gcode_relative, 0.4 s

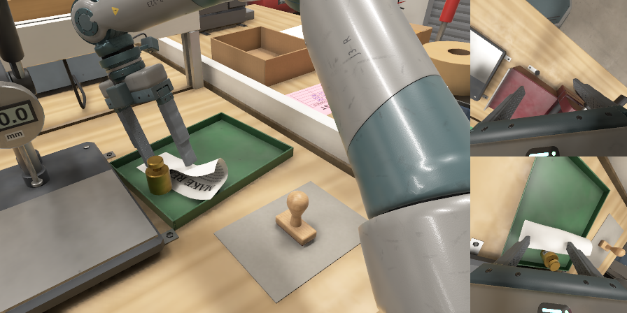R 439 -624 38, -33 13 -94, -87 34 35, 97. L 678 -79 245, 0 0 -100, 0 100 0, 128. Camera 214 -121 409, 16 -81 -57, -98 -17 -3

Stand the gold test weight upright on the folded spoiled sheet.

T1 G91 G1 X0.9 Y-0.1 Z1.3 A0.6 B1.6 C0.1 S97.4
T2 G91 G1 X0.3 Y0.0 Z0.1
